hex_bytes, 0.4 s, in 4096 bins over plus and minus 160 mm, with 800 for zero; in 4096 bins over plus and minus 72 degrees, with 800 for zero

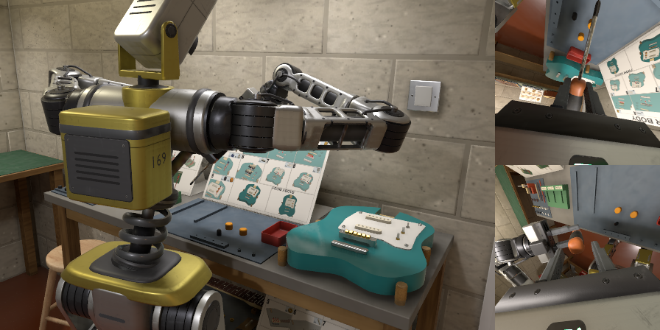R -27 215 1131, -62 75 24, 70 67 -27, 52. L -91 288 1155, 67 70 -25, 35 0 94, 26. Base. Camera 503, 0 26 97, 100 -1 0

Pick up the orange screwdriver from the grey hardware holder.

7FD7FAA3580080080086E800800800800800800D96800800800
